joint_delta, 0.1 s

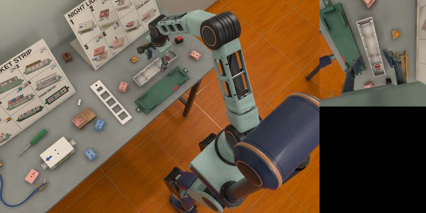R joints 18 43 11 100 -12 39 -91, 531 -87 66, -1 1 -100, 100 -1 -1, 76. Torso joints 386. Base. Camera 26 489 1467, 23 -29 -93, -69 -72 6

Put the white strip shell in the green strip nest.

R496524495497494478505500 B500500500
